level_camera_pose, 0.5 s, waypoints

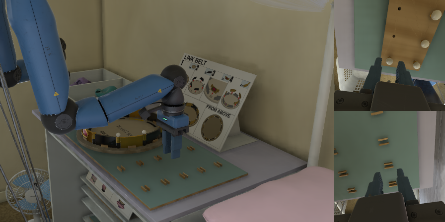R 25 536 1114, 0 100 0, 56 0 -83, 30. L -439 568 1676, 0 100 0, 56 0 -83, 30. Base. Camera 648, 1 34 94, 100 -2 0
R506634529500600500556500417030 L390642669500600500556500417030 B500500500

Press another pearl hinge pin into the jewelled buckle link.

L390648669500600500556500417030
